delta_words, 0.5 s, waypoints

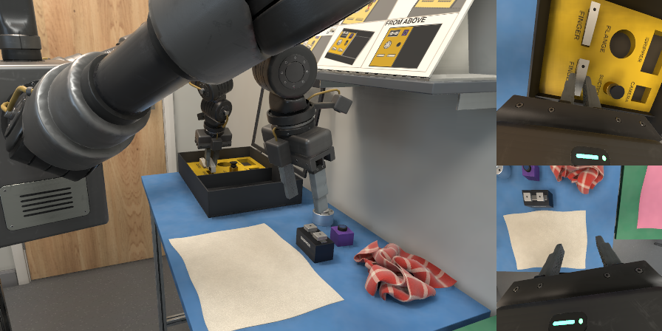R 94 221 543, 22 97 14, 55 0 -84, 60. L -122 353 1170, -13 94 32, 93 0 37, 15. Base. Camera 434, 0 30 95, 100 -1 0

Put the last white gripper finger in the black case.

R right 0 L down 7 tipaway 0 close 15
